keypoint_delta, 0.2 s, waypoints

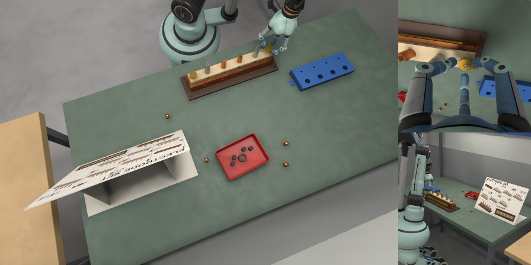R 271 655 571, -10 99 -3, 99 10 -5, 35, tips 0 -25 146, 22 13 146, -22 13 146. Base. Camera 760, -2 95 30, 100 2 0

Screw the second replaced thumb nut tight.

R500500500506500473494500527t500500500i500500500m501499500 B500500500
